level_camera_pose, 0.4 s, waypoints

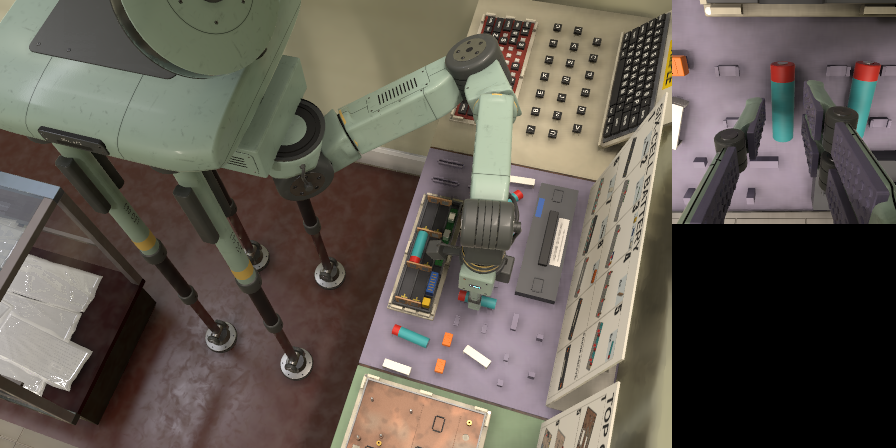R 101 1126 465, 0 100 0, 33 0 94, 28. Camera 1991, -11 87 47, 99 12 0
R525782366500600500533500594028

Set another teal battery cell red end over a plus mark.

R525785366500600500533500594027
